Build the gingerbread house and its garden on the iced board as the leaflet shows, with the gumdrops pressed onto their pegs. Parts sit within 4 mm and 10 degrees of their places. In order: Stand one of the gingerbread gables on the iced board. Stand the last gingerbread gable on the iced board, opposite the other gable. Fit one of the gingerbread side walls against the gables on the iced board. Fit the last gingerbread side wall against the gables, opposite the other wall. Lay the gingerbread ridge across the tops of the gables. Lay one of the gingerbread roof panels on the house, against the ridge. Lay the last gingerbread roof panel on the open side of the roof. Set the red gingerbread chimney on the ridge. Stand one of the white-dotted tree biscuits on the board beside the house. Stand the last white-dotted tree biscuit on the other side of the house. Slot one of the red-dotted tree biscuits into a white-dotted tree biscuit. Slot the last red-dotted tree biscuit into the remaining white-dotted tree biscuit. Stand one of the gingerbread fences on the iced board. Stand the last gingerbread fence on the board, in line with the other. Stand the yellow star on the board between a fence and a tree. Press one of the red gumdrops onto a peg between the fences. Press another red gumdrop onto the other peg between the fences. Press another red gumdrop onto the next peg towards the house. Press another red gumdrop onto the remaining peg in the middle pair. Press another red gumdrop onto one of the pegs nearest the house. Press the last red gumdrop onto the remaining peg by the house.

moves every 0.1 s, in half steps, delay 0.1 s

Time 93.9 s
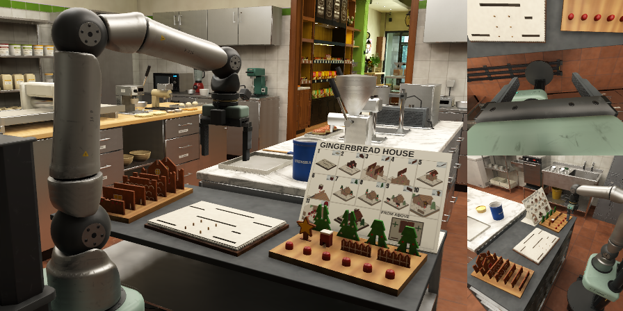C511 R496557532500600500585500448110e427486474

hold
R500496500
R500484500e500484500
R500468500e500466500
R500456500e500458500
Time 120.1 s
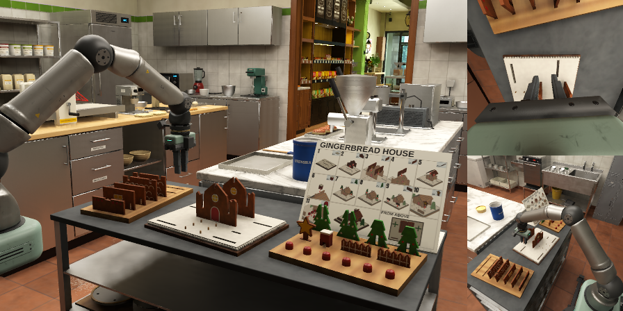C511 R455590626501600500553500585025e407492560

R396514519499494501500
R396514519500494500500
R396512519500494500500
R396514519500494500500
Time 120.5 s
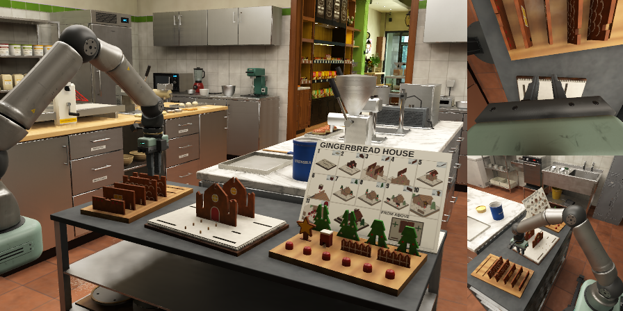C511 R432593630500600500549500587025e397486562

R396520519500494500500
R408524516499494501500
R425526514
R449526510
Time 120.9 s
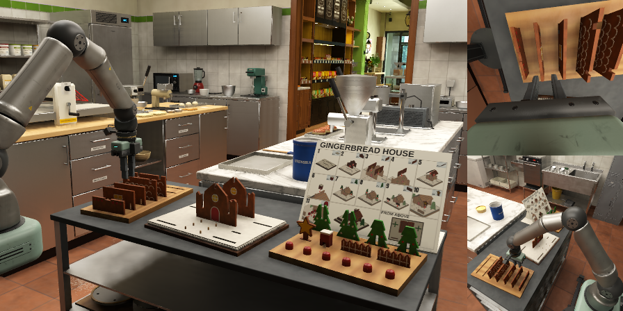C511 R409597635500600500545500590025e389484565

R474520505
R493512501
hold
hold
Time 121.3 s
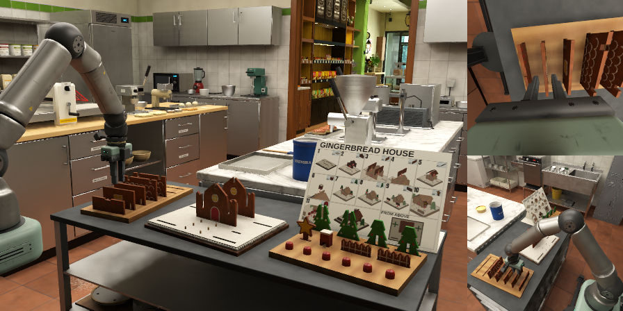C511 R402602636500600500544500590025e387485568

hold
R500520500
R500542500
R500552500
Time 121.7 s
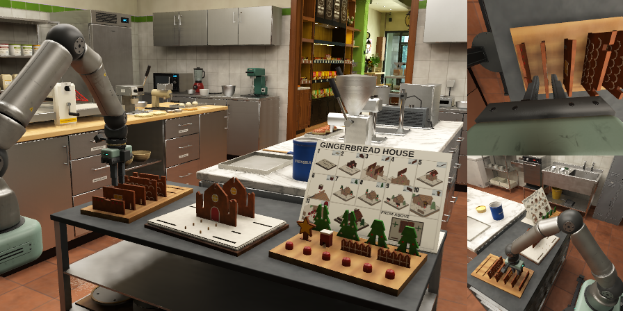C511 R402605636500600499544501590025e387486569

R499550499
R499540499
R500528500
R500512500
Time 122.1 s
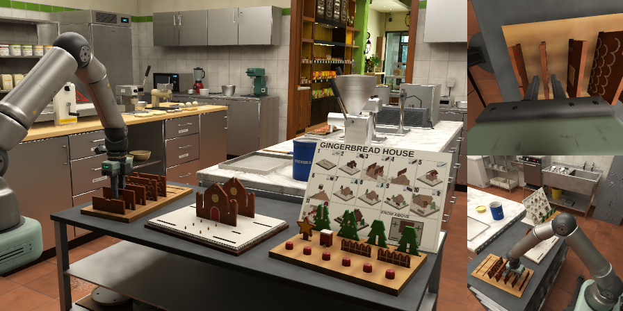C511 R402615636500600499544501590025e389491574

hold
R501500501
R501500501500500500475
hold
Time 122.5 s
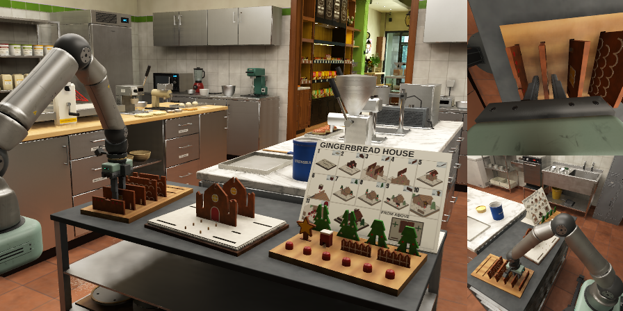C511 R402616636500600500544500590025e390492575

hold
hold
R500488500501502499500
R501466499
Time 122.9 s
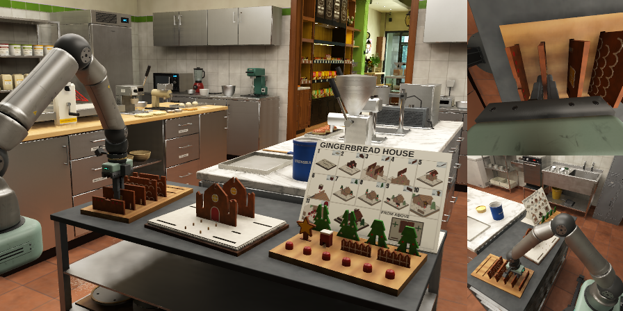C511 R402616636500600500545500590007e390492575

R504442496500510500500
R511424495499522501500
R524418493499530501500
R540418487500534500500
